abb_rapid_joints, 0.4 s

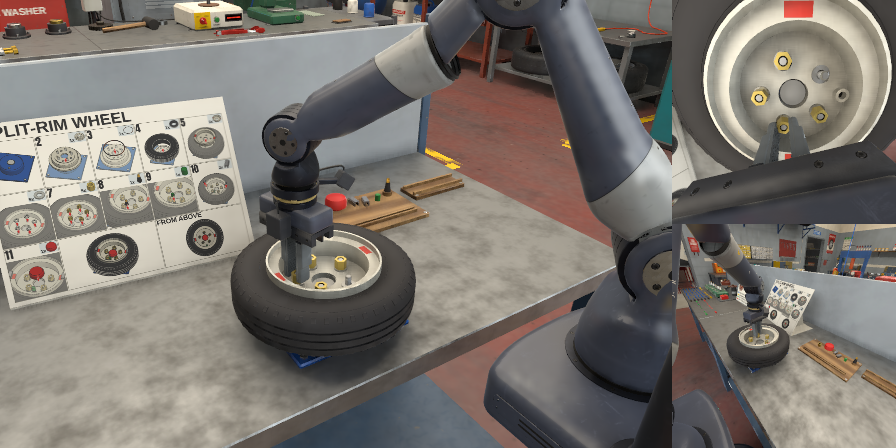R joints -38 41 82 0 57 113, 441 297 86, 0 0 -100, -97 -25 0, 16. Torso joints 530. Base. Camera -202 661 573, 73 -49 -48, -55 -83 2
MoveAbsJ [-37.8,41.3,81.8,0.3,57.0,113.1], vmax, fine, tool0;
g_MoveTo 16.4;
Set_torso [530.0];
Set_base [0.0,0.0,0.0];

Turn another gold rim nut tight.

MoveAbsJ [-37.8,41.3,81.9,0.2,56.9,146.6], vmax, fine, tool0;
g_MoveTo 8.5;
